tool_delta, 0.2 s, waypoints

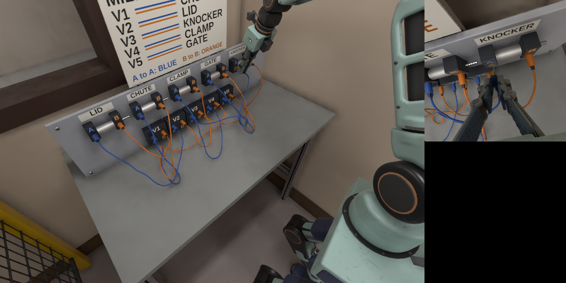R 112 424 812, -27 91 32, 76 0 64, 12. Camera 1420, -3 72 69, 100 4 0

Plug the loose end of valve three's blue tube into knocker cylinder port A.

R505500503500500500488
